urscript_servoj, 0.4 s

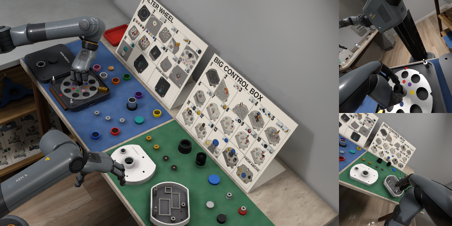R joints 73 121 -59 120 -77 60 -156, 465 -318 1073, 0 0 -100, 100 0 0, 96, tips 17 -13 122, 29 106 123, 6 107 125, -18 107 121. L joints 51 58 -30 84 111 -113 -90, 537 273 923, 0 -1 -100, 65 76 -1, 10, tips 16 -28 123, 25 -65 125, 6 -45 63, -14 -43 56. Torso joints 575. Base. Camera 291 -1117 2180, 30 64 -71, 93 -35 8
servoj([1.2660, 2.1045, -1.0260, 2.0940, -1.3486, 1.0470, -2.7221]) # right
rq_move(0) # right
set_thumb([0.017, -0.013, 0.122]) # right
set_index([0.029, 0.106, 0.123]) # right
set_middle([0.006, 0.107, 0.125]) # right
set_ring([-0.018, 0.107, 0.121]) # right
servoj([0.8903, 1.0085, -0.5255, 1.4708, 1.9449, -1.9639, -1.5775]) # left
rq_move(228) # left
set_thumb([0.016, -0.028, 0.123]) # left
set_index([0.025, -0.065, 0.125]) # left
set_middle([0.006, -0.045, 0.063]) # left
set_ring([-0.014, -0.043, 0.056]) # left
set_torso([0.575])
set_base([0.000, 0.000, 0.0000])

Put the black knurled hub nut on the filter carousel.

servoj([1.2656, 2.1012, -1.0254, 2.0918, -1.3497, 1.0485, -2.7213]) # right
servoj([1.0380, 1.0171, -0.7346, 1.4107, 1.9926, -2.0330, -1.8387]) # left
rq_move(255) # left
set_thumb([0.017, -0.035, 0.122]) # left
set_index([0.024, -0.056, 0.123]) # left
set_ring([-0.013, -0.043, 0.056]) # left
set_base([0.000, 0.000, 0.0002])
